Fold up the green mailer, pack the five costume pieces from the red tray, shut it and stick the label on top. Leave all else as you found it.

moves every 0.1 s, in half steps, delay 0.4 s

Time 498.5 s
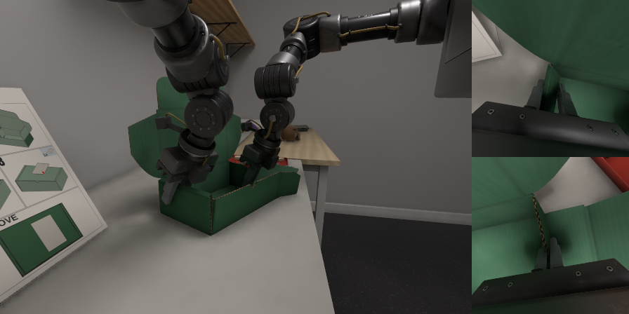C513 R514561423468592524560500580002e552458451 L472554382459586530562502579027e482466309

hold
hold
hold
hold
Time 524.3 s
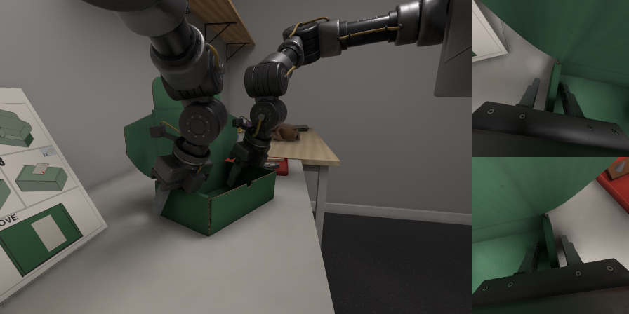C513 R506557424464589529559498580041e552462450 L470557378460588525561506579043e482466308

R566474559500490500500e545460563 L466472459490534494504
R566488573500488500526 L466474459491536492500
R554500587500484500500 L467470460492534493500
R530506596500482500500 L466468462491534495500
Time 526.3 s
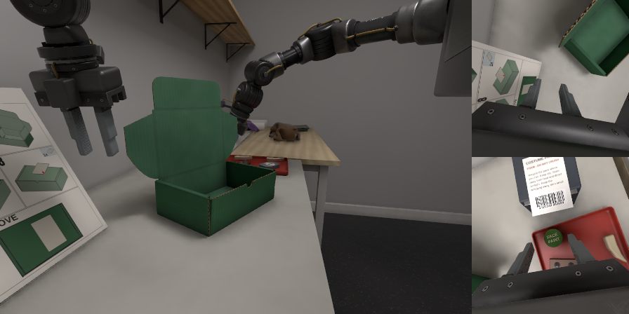C513 R491549480457590510527502596067e575456480 L450523355505597524599499484037e481438289

L478488515501536498500
L479488516501532498500
L487492511500520500500
L495496504500508500500
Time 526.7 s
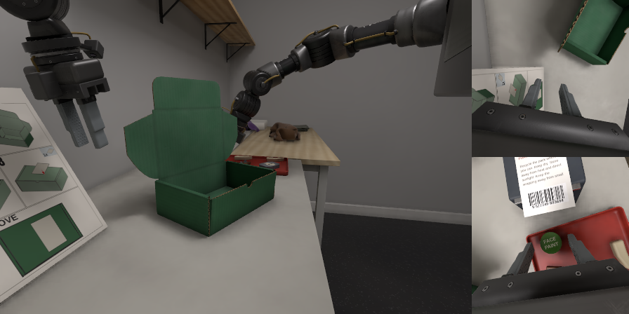C513 R490555481456589510526502597067e574460479 L446520358513597522591497459037e482436300

hold
hold
hold
hold
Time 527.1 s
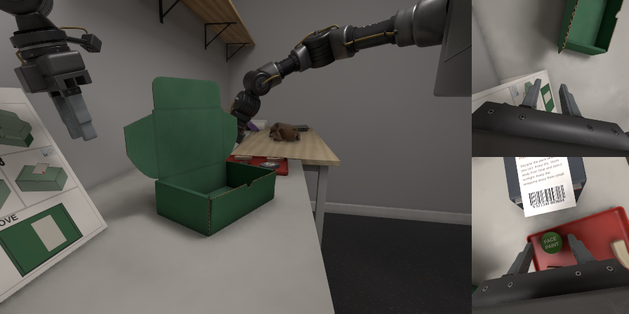C513 R490555481456589510526502597067e574460479 L442518361519596520580497440037e484435314

L503500499
R504498498 L505496496
hold
hold
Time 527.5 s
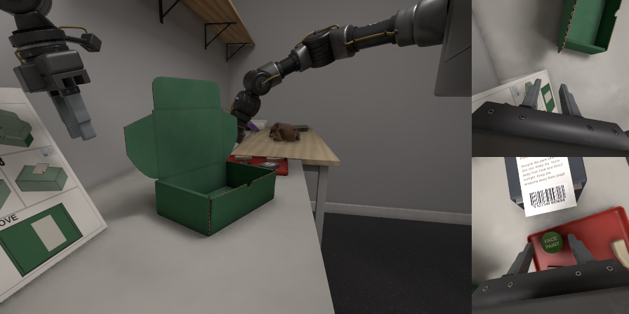C513 R490555481456589510526502597067e574460479 L442518361519596520579497439037e484436315

hold
R501504503500500500495
R501514503
R501524503
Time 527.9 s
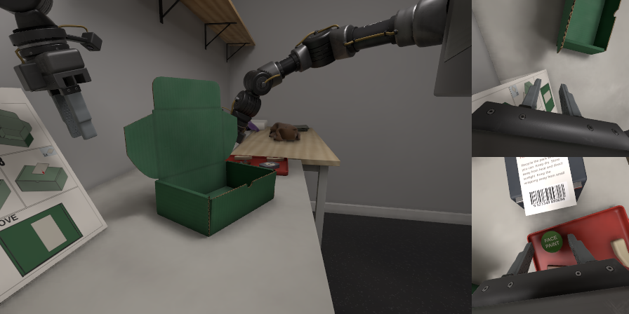C513 R490554481456589510526502597067e574460479 L442517360519596520579497439037e484435313

R500530500
R500530500
R502520501
hold
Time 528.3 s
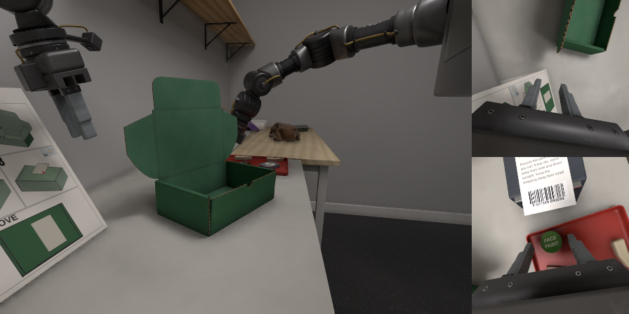C513 R490556481456589510526502597062e574461479 L442517360519596520579497439037e484435313

hold
R501500498500500500495
hold
R500500500500500500495
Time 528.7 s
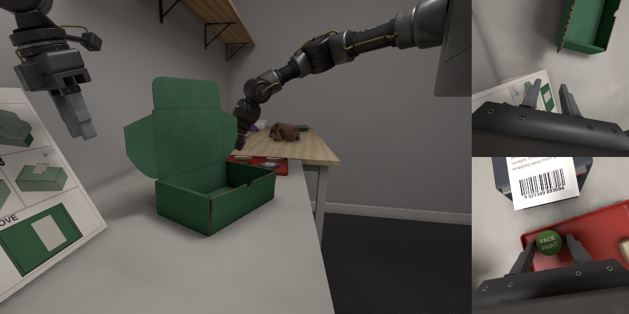C513 R490561481456589510526502597062e573465478 L442517360519596520579497439037e484435313

R500500500500500500495
hold
R500500500500500500495
hold
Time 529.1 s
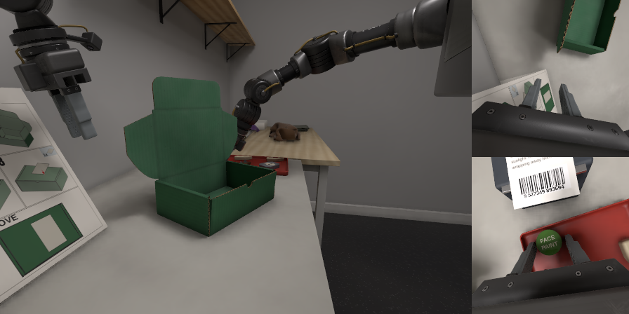C513 R491561481456589510526502597057e573465478 L442517360519596520579497439037e484435313

R500500500500500500495
hold
R500500500500500500495
hold
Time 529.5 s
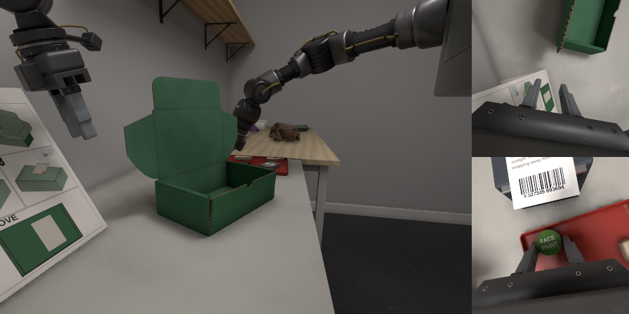C513 R491561481456589510526502597047e573465478 L442517360519596520579497439037e484435313

R500500500500500500495
R501492498
R499460497
R500426496500500500504
R519418479500504500500e519434520 Le500500500
R546432460500506500500e527438525
R565454443501508498500
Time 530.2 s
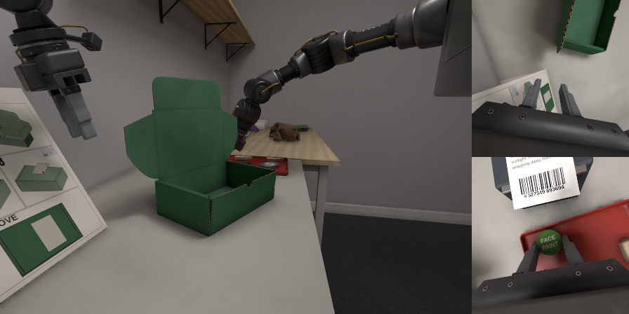C513 R491561481456589510526502597044e573464478 L442517360519596520579497439037e484435313

R576468436499510497500
R581478431498512499500
R583484432500512500500
R584484431500512500500
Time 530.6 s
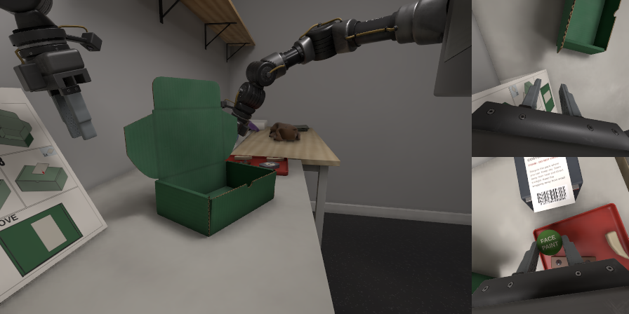C513 R495546477456589511528502596044e577452483 L442517360519596520579497439037e484435313

R581482427499512497500e487478490
R571486421499512497500e465474473
R557490413501514498500e440476452
R527496405501514498500e416484426
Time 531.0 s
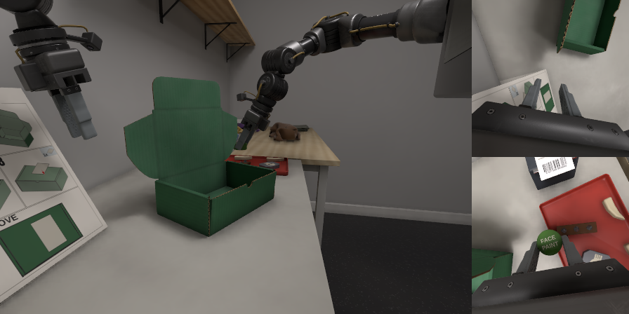C513 R511541463457589515536502593044e583447487 L442517360519596520579496439037e484435313

R492498401501514498500e403486405
R458502409501512498500e408496399
R432504417500512500500e425502406
R421506425500510500500e436508407
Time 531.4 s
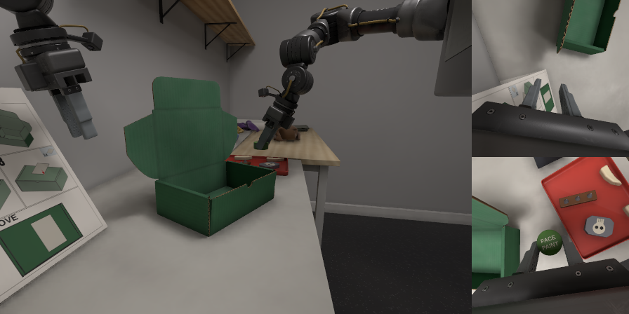C513 R527537447458589518544502590044e577443482 L442517360519596520579497439037e484435313

R419504428500508500500
R415504428499508502500
R415502430499508502500
R416504429499506502500
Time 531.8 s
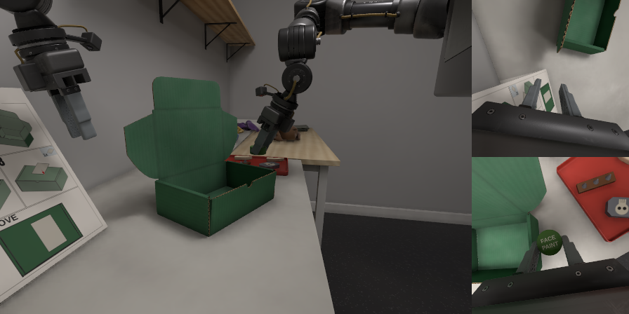C513 R520537428461589522552502585044e559441462 L442517360519596520579497439037e484435313

R422506434500506500500
R451502458
hold
hold
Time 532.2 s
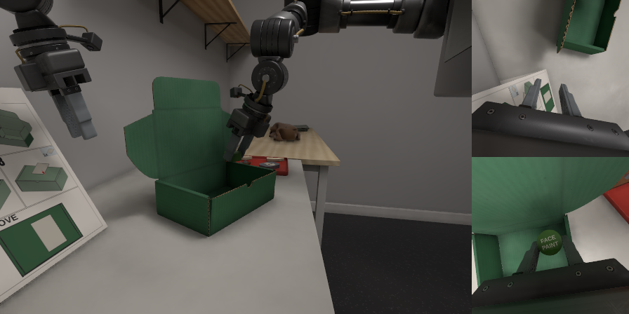C513 R502538413463590524557502582044e549445443 L442517360519596520579497439037e484435313

R501500503499500502500
R499506502
R500536500
R502568501
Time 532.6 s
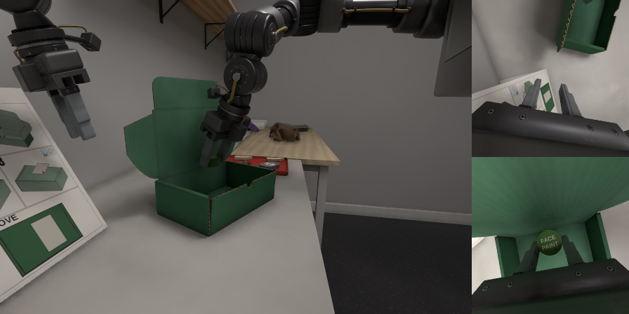C513 R491539403464590526560501580044e545448430 L442517360519596520579497439037e484435313

R501584505e498554492
R499578509e501556491
R500560507e503550499
R502542501499500502514e505550503
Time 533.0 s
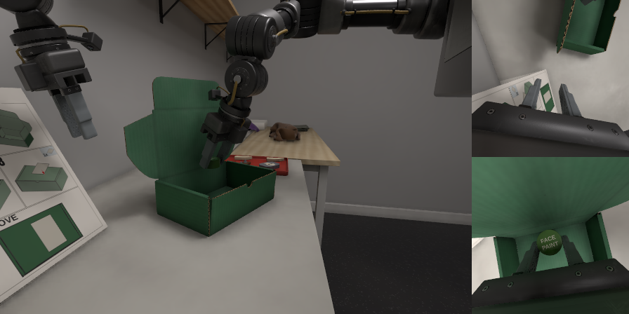C513 R491542404463590525560502580044e545450431 L442517360519596520579497439037e484435313

R500520500500500500507e504530505
hold
hold
hold
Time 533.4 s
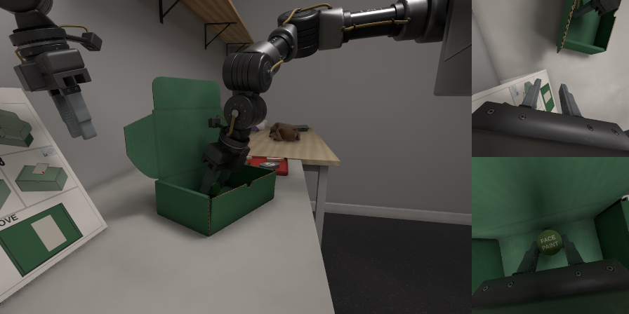C513 R491558405463590525560502580044e545461429 L442517360519596520579497439037e484435313

hold
hold
hold
R517460487
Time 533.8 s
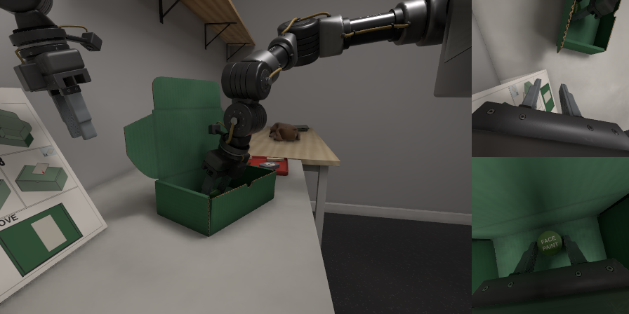C513 R491561405463590525560502580051e545465430 L442517360519596520579497439037e484435313

R533418475
R540398475500502500500e496426507
R545406487500506500500e498408496
R559430518498514499500e507398508
R575460550497522498500e516406525
R582484577495530497500e523444552
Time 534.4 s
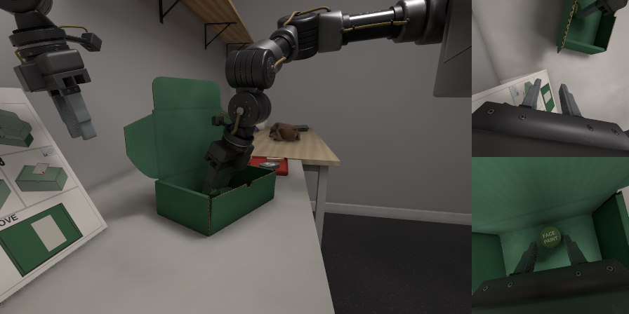C513 R494552402463590525560502580051e545460431 L442517360519596520579496439037e484435313

R578492589493534496500e528472572
R581498593493534496500e533482579
R580496590492532498500e538464570
R571496589492534498500e541470570
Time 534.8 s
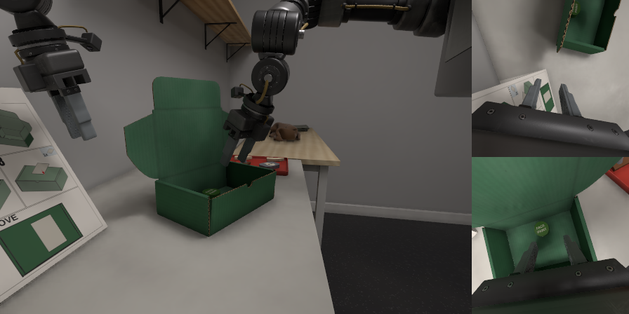C513 R506538405465590527567504574051e546441433 L442518360519596520579496439037e484435313

R559500590493538496503e546486577
R541506588493540496500e545500574 L500500500
R522510586492540498500e544504567
R502510580492538498495e538508554
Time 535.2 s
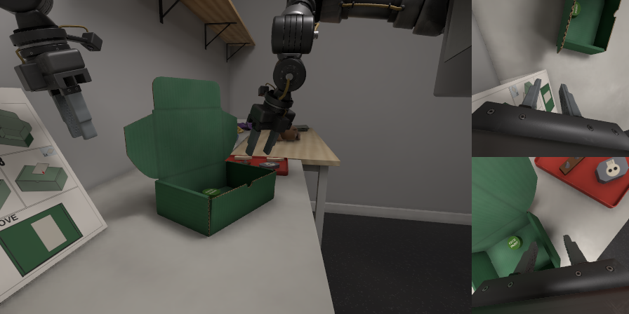C513 R522537424473592529582506556051e553434448 L442517360519596520579496439037e484435313

R489510575492538498500e532510544
R477508572492538498500
R466508571492538498500
R460512569492538498500
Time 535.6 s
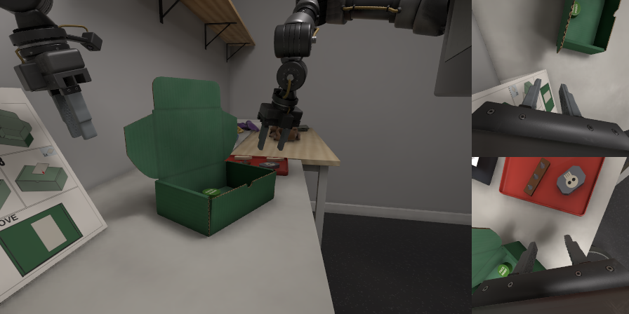C513 R531537442483594530595507531054e562433463 L442517360519596520579497439037e484435313

R457516570492538498500
R457518570492538498500
R457518567493538500500
R457524567493538500500
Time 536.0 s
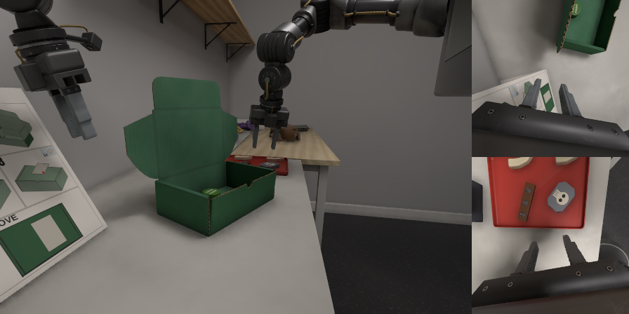C513 R527539458493596528600507503049e567436471 L442517360519596520579497439037e484435313

R459530564494536499500
R468550548496526500500
R478562526497516501500
R491546511
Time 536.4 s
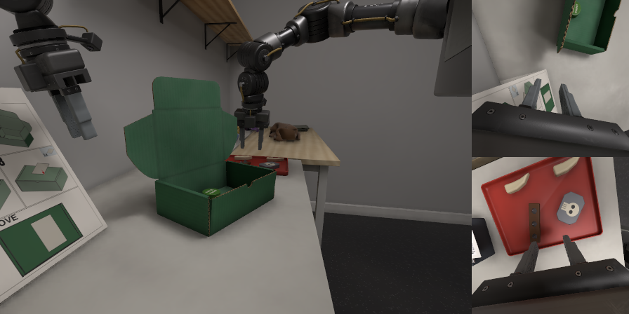C513 R518543472502597522597504475049e566443471 L442517360519596520579497439037e484435313

hold
hold
hold
R498500499
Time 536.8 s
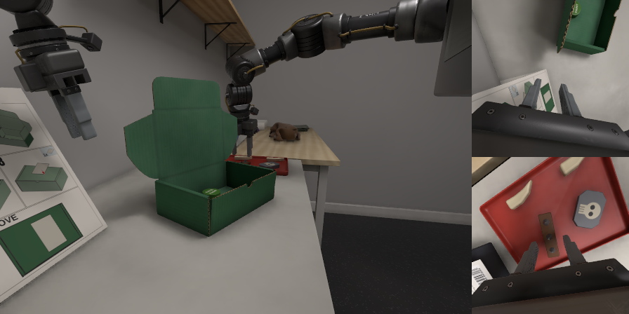C513 R511553482507598517590502456049e560456464 L442518360519596520579497439037e484435313

hold
R500508500500500500495
R502518501
R503528499e502528497
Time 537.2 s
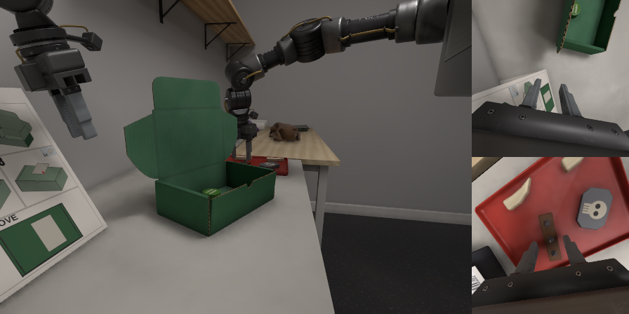C513 R511555483506598517589502455049e560457464 L442517360519596520579497439037e484435313

R501530498e499536495
R501526498e499530495
Re499516497
hold
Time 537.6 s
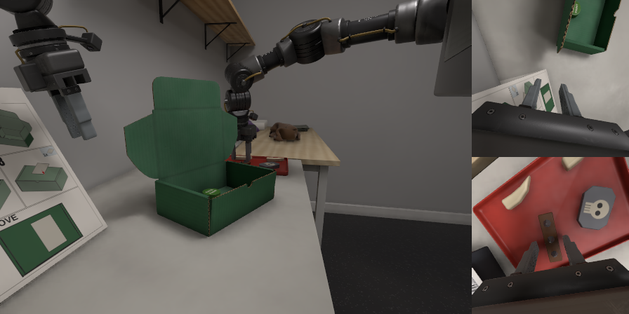C513 R510557483506598517589502455044e559459463 L442517360519596520579497439037e484435313

hold
R502500501500500500495
hold
R500500500500500500495
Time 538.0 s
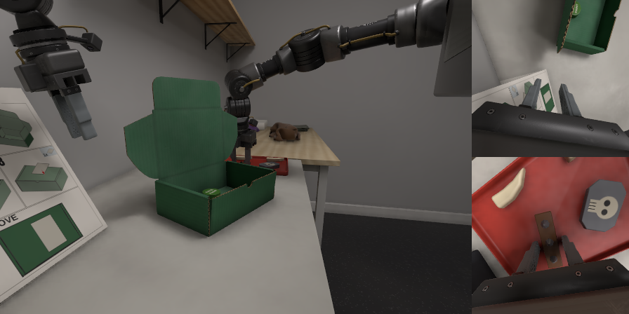C513 R510562482507598517589502455044e559465462 L442518360519596520579497439037e484435313

R500500500500500500495
hold
hold
R500500500500500500495
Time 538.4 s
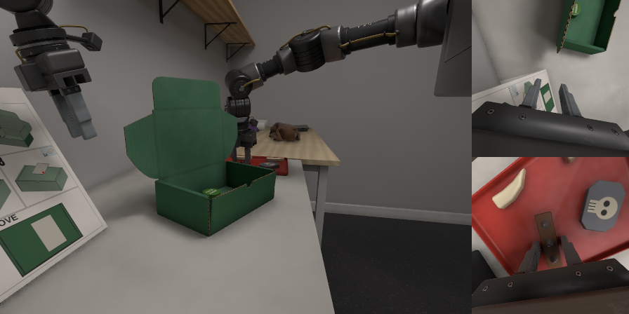C513 R511562483506598517589502455039e560465462 L442517360519596520579497439037e484435313

hold
R500500500500500500495
hold
R501500498500500500495
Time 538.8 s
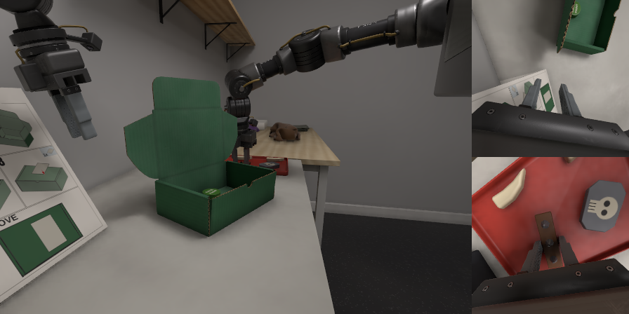C513 R511562483506598517589502455034e560465462 L442517360519596520579497439037e484435313

R501500498500500500504
R500478500
R498438499
R507414488500494500500
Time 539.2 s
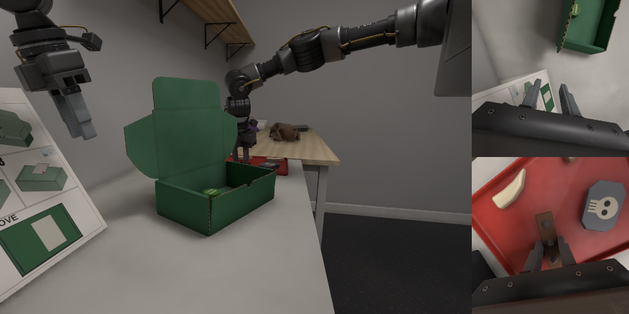C513 R510562483507598517589502455029e559465462 L442517360519596520579497439037e484435313

R523418467500482500500
R536438449500470500500
R542462439498464499500e535448536
R545478434499462497500e525462524
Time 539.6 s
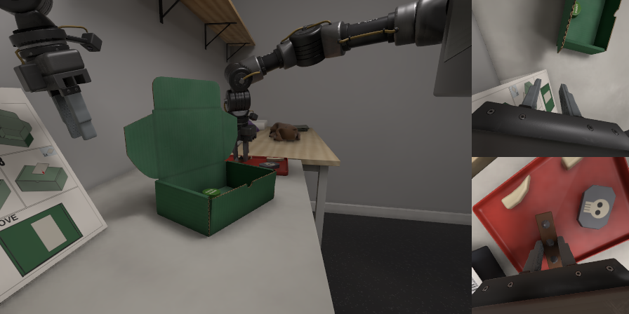C513 R510554482506598518590502456029e560461464 L442518360519596520579496439037e484435313

R545484429499462497500
R543484430498462499500
R541488429498460499500
R537490431500462500500
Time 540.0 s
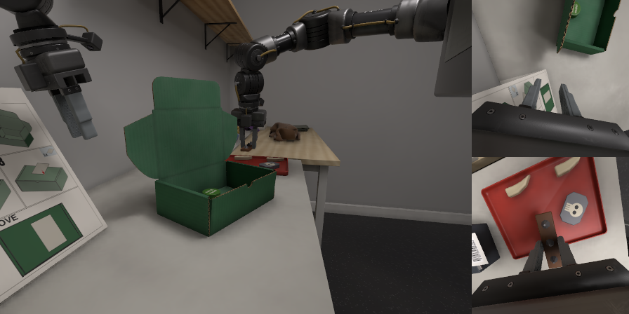C513 R518542472502598519597503476029e567448473 L442517360519596520579497439037e484435313

R534494432500462500500
R525494433499462497500
R513494434499462497500
R498494432500462500500e473490471
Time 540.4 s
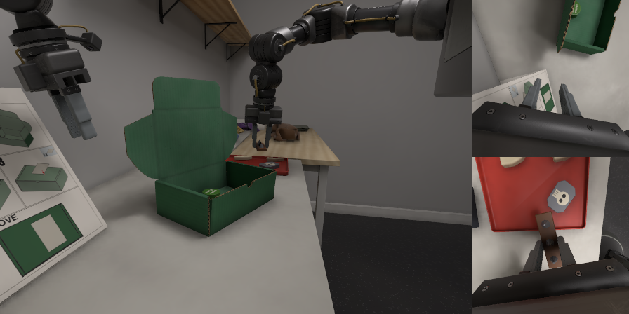C513 R527539457497598519600503504029e571443476 L442517360519596520579497439037e484435313

R486494428500460500500e466488459
R475496428500462500500
R464500426498462499500
R449502424498462499500
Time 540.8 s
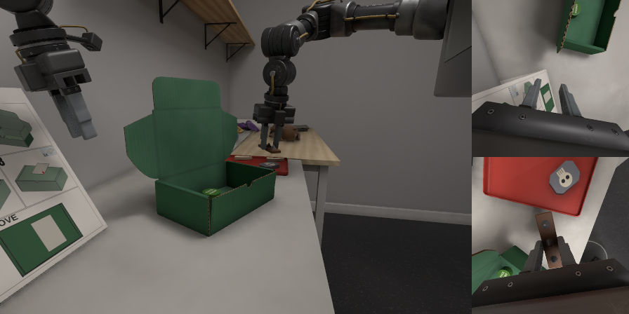C513 R531538443492598517595502532029e569441474 L442517360519596520579497439037e484435313

R436506424500462500500
R428508424499462502500
R427508426499462502500e460504429
R445504443499470502500e472500445
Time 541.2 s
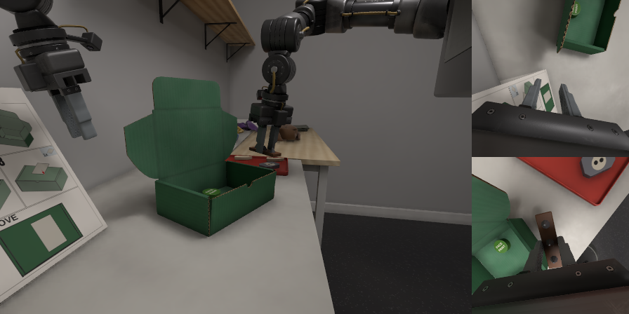C513 R525537428488598514582502557029e561440465 L442517360519596520579497439037e484435313

R473500471
R494500494499496502500
hold
R501500503500500500500
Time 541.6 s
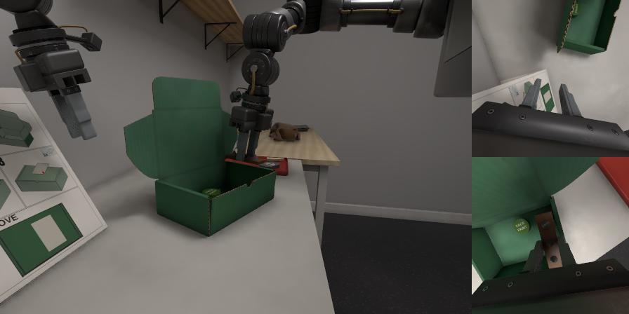C513 R510539412485598510563502577029e552442450 L442517360519596520579497439037e484435313

hold
R500520500
R500554500
R499582502
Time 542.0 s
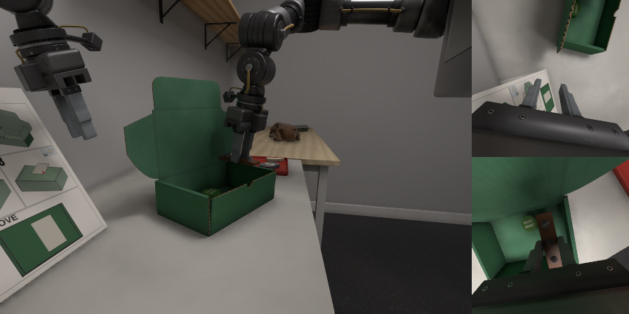C513 R508539410484598509560503580029e551442447 L442517360519596520579497439037e484435313

R496590500
R496580500
R497556498
R498530499502500501515
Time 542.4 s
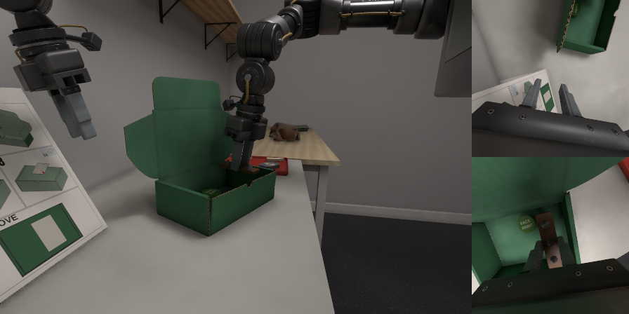C513 R508546410484598509560502580029e550446446 L442517360519596520579497439037e484435313

R500510500502500501508
hold
hold
hold
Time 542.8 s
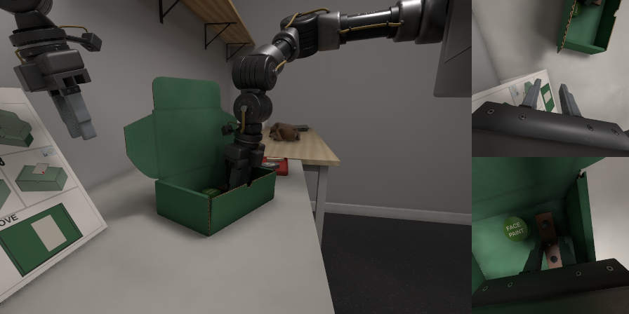C513 R507561410484598509560502580029e549458444 L442517360519596520579497439037e484435313

hold
hold
hold
R501498498
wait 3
R504456498
R506412497e504430514 Le500498500
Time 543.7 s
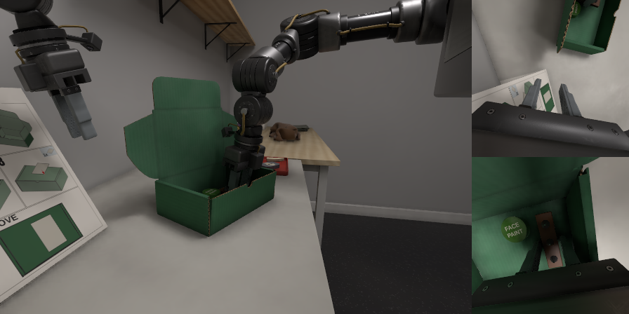C513 R507561409484598510560502580037e549459443 L442517360519596520579497439037e484435313

R511392504500496500500e510414519
R522398515498492499500e521418535
R539428541499480497500
R556460567500468496500
R570484582500462496500
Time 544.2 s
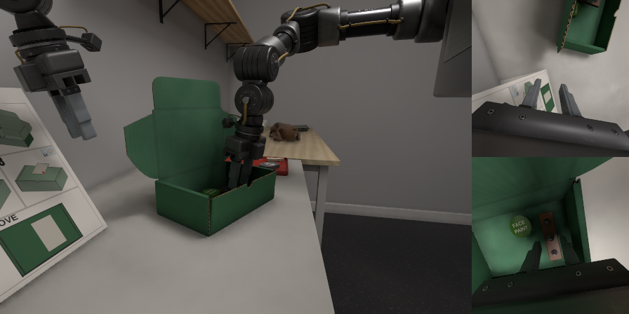C513 R508553409484598510560502580037e549452444 L442517360519596520579496439037e484435313

R574494584500462496500
R570500582500462496500
R562500580499460497540e576490581
R551504576500460496500
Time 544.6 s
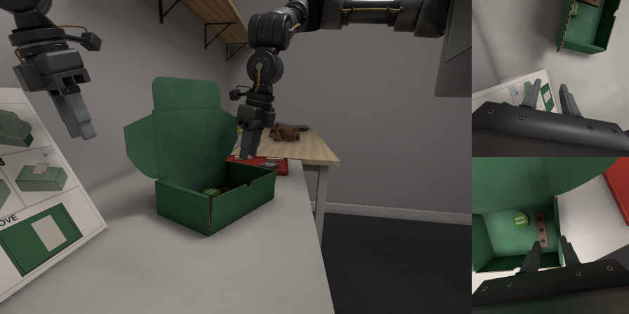C513 R515537417484598508548501588037e556439456 L442517360519596520579497439037e484435313

R541508572500462496500
R529508570500462496500
R519506567500462496500
R513508565499460497500
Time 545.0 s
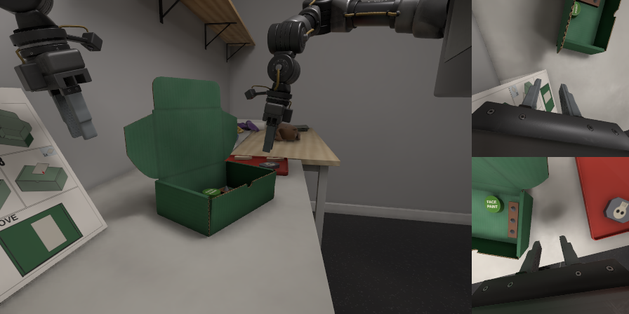C513 R530537434484599503522500598039e571437475 L442517360519596520579497439037e484435313

R509510565499462497500
R504514565500462496500
R502516565500460496500
R501518567501460498500e523520516
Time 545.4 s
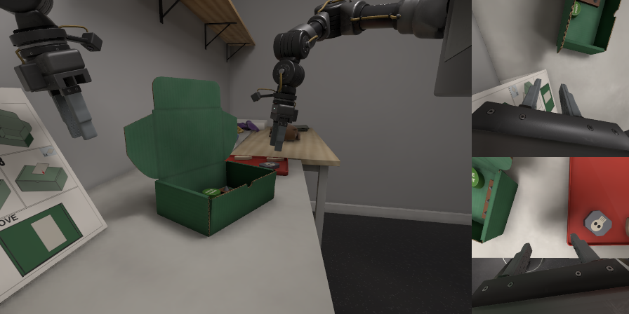C513 R536538449487599499493500600077e583437485 L442517360519596520579497439037e484435313

R499518566501462498500
R499524566499460497500
R498532563499462497500e503532506
R501550547501472498500e498546503
